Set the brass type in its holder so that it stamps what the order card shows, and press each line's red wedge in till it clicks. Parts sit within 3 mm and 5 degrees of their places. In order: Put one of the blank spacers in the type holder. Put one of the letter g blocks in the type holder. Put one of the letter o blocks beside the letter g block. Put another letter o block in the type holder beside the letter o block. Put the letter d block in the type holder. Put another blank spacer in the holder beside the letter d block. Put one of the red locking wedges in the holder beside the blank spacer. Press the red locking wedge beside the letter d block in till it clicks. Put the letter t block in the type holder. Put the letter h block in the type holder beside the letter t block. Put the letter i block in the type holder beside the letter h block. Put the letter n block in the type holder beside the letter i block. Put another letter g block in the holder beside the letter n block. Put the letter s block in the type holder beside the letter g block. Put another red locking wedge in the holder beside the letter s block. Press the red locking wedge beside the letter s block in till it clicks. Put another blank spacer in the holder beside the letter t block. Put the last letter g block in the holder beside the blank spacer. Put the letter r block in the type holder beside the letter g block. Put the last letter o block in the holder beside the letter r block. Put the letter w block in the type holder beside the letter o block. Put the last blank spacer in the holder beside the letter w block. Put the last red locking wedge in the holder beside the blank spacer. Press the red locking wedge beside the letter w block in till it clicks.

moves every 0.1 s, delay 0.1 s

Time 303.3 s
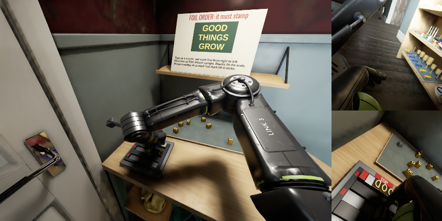C531 R483602343500600500538500592009t515530624i515563626m507545563r490543556l478542551e547536333 L421725169481557420404507527096t515512623i521394624m504394625r487393622l472396602e432635230 E474531

R500500499t502516495i503483494
R500500499i503484495
Rt502515496
Rt501515496
hold
Rt501508498i501492498
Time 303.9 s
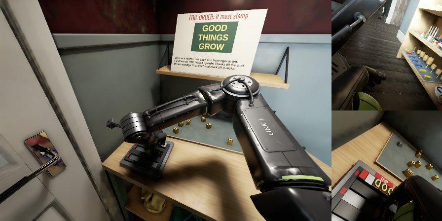C531 R483602343500600500538500592009t515530624i516563626m507545563r490543556l478542551e547536333 L421725169481557420404507527096t515512623i521394624m504394625r487393622l472396602e432635230 E474531

Rt500500499i499500500
R500499499t500498500i500502500
R500498499t500496500i500504500
R501492499t500493500i500508499m500500502r500499502l500499501
R502483500i500508499m500500506r500496504l501497503
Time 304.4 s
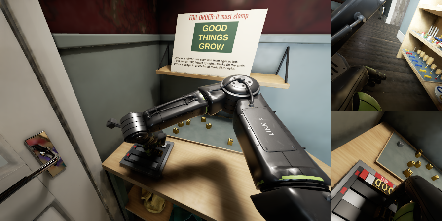C531 R483601343500600500538500592014t515527624i515567626m507545563r490543556l478542551e547536333 L421725169481557420404507527096t515512623i521394624m504394625r487393622l472396602e432635230 E474531

R513479502i500504500m500498507r500499505l500498504
R531481505500501500500m499499507r500499503l501499506e534491494
R549487508500502500500m499500505r500501505l501500505e551495491
R559491511500502500500i500499500m500501504e561504487
R563495512500502500500m500500502l500500502e566510481
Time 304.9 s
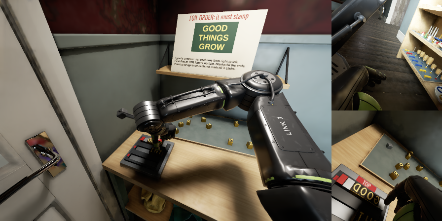C531 R498593346500600500540500592022t515522624i515573626m506543572r490541562l479540558e568534329 L421725169481557420404507527096t515512623i521394624m504394625r487393622l472396602e432635229 E474531

R565496513500502500500r500500502e566516475
R566497513500502500500m500500501e565521469
R567498511500502499500r500499501e562526463
R568498510500502499500r500499501e556531458
R568499511500502499500
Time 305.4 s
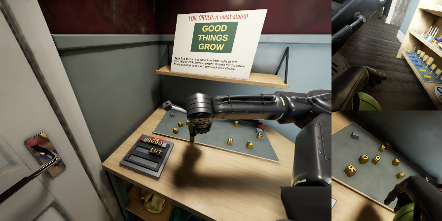C531 R534591352500600500543500590021t515521624i515572625m506543574r490541565l478540559e601546310 L420725168481556420404506527096t515512623i521394624m504394625r487393622l472396602e431635230 E474531

R564502512500502499500
R557505512500502499500
R548506511500502499500
R538507509
R527509506501501500500
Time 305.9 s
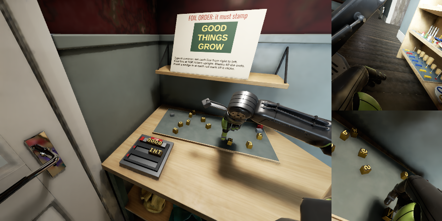C530 R565594358500600499546501589021t515521624i515572625m506544574r490540566l478540559e615562291 L420725169481557420404506527096t515512623i521394624m504394625r487393622l472396602e431635230 E474531

R517510504501501500500
R509507502
R503503501
hold
hold
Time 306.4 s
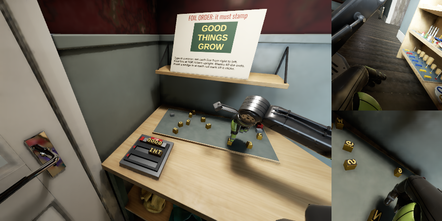C530 R572598360500600500546500589021t515521624i515572625m506544574r490540566l478540559e617564287 L420725169481557420404506527096t515512623i521394624m504394625r487393622l472396602e431635230 E474531

hold
hold
R498499500
R497499500
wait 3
R499507500
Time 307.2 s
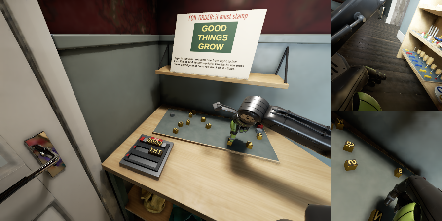C530 R571598360500600500546500589021t515521624i515572625m506544574r490540566l478540559e617564288 L420725169481557420404506527096t515512623i521394624m504394625r487393622l472396602e431635230 E474531

R499514499
R498514498
R498509499
R499504500
R499501500
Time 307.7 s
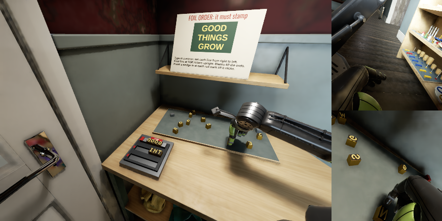C530 R571603359500600500546500589021t515521624i515572625m506544574r490540566l478540559e617565286 L420725169481557420404506527096t515512623i521394624m504394625r487393622l472396602e431635230 E474531

hold
hold
Rt500510500i500490500
Rt500508499i500491498m500500499
Rt500503500i500496500m499500500
Rt500499500m499500500
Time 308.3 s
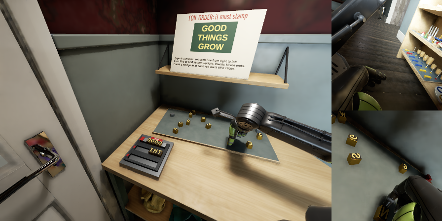C530 R571603359500600500546500589011t515528624i515565625m506544574r490540566l478540559e617565286 L420725169481557420404506527096t515512623i521394624m504394625r487393622l472396602e431635230 E474531

Rt501512497i502487497m500500499r500500499l501500499
Rt502526491i504473489m501500497r500500497l501500498
Rt504535485i506466483l501500497
Rm500500497r500500497
Rt504534485m500500497r500500497l500500498
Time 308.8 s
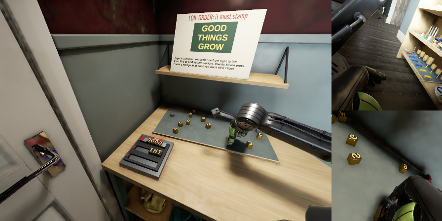C530 R571603359500600500546500589008t515530623i515562624m507544571r490540563l479540556e617565286 L420725169481557420404506527096t515512623i521394624m504394625r487393622l472396602e431635230 E474531

Rm500500497l500500498
Rt503532486i506469485m500500497r500500497l500500498
Rt503530487i505470486m500500497l500501498
Rt503528489i505472488m500500497r500501497l500501498
R499494500t503526490i504474489m500500497l500501498
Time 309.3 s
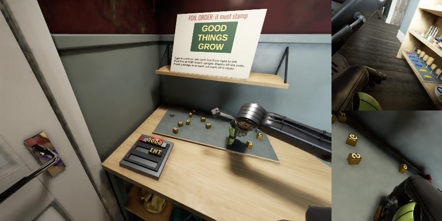C530 R571603359500600500546500589008t515530623i517563625m507544566r490540559l479540553e617565286 L420725169481557420404506527096t515512623i521394624m504394625r487393622l472396602e431635230 E474531

R499485500m500500497r500501498l500501498
R492478500t503524491i503475490m500501498r500501498
R479474498i503476490m500501498l500501499
R465477496t503523492r499501499
R454484495499499500500t504523492r499502499
